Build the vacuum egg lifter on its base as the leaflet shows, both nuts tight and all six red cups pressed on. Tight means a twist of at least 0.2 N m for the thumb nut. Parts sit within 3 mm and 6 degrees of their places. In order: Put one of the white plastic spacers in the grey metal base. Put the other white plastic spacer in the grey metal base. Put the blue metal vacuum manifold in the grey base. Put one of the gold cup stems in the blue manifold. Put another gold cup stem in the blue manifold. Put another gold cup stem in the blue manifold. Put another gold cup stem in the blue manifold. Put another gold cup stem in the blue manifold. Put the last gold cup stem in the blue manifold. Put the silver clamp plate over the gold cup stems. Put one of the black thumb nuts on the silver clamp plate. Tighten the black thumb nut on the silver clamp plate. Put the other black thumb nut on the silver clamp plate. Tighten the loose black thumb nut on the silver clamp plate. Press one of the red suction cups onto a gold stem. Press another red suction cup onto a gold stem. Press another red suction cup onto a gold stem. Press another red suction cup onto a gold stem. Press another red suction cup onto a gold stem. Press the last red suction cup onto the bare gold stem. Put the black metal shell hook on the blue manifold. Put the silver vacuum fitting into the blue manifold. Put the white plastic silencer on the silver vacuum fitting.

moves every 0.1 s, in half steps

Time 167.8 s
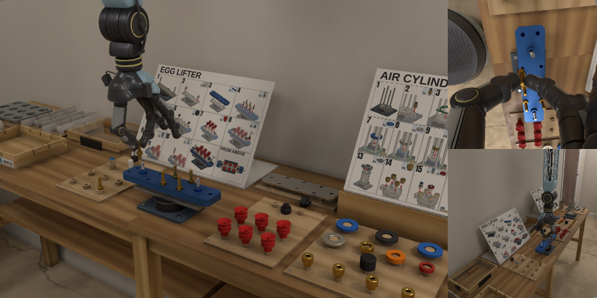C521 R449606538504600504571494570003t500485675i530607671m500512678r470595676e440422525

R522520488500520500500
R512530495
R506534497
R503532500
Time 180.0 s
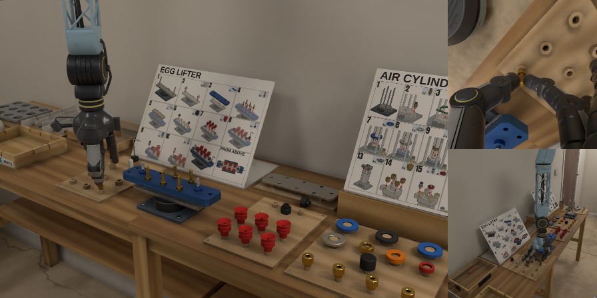C521 R419634552500600500492500600003t500485675i530599675m500511678r470605672e417449540

R501468499
R503460500
R506452500
R510446496
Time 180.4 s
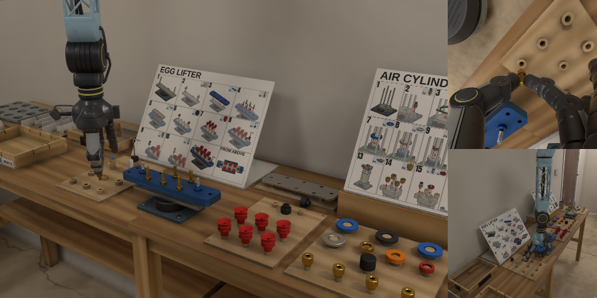C521 R419625552500600500492500600003t500485675i530599675m500511678r470605672e417441538

R516438496
R520434495
R524436494
R530442494
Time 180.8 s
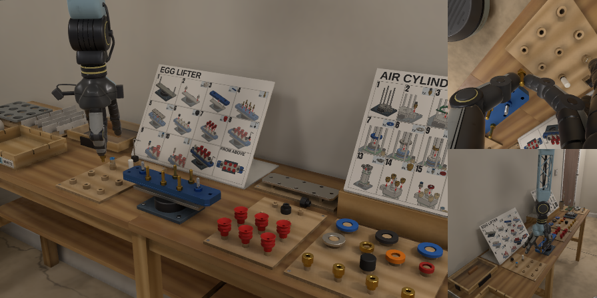C521 R423612551500600501491499600003t500485675i530599675m500511678r470605672e420428534

R543460493500500500500
R555478492501500501500
R566490488501500501500
R571496486503500500500
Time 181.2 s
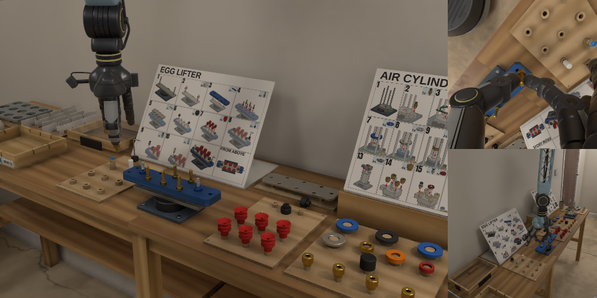C521 R434606550500600501491499600003t500485675i530599675m500511678r470605672e430423529

R573500487503500500500
R571502488503500500500
R571502488504500502500
R567504487
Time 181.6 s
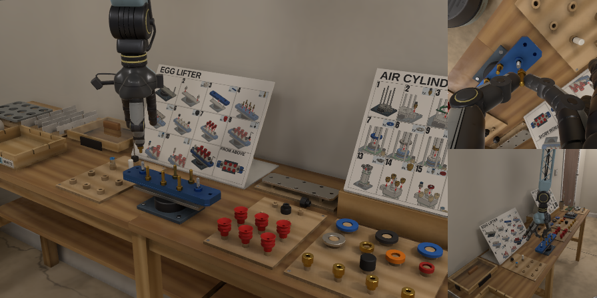C521 R450606547500600504491496600003t500485675i530599675m500511678r470605672e445423523

R556510489503500500500
R540520493
R523530498
R511536500501500499500
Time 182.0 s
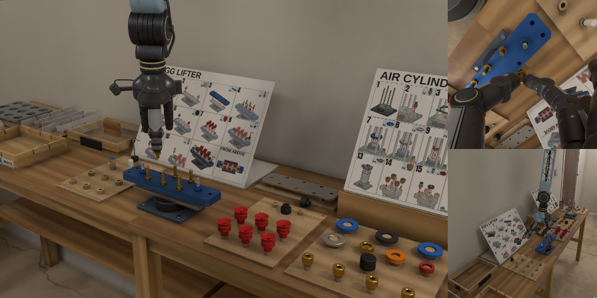C521 R459610545499600505491495599003t500485675i530599675m500511678r470605672e453428520

R503536500
R500528500
R499520499
R499512499
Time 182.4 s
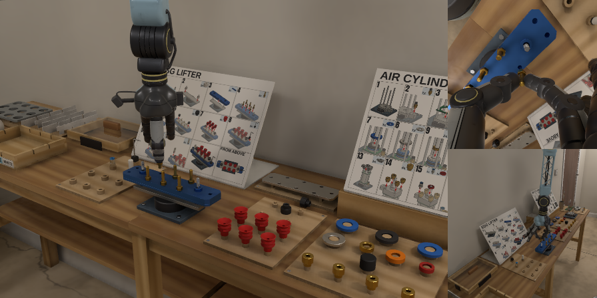C521 R459617545500600505491495599003t500485675i530599675m500511678r470605672e454434522

hold
hold
R500500500
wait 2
R501502499
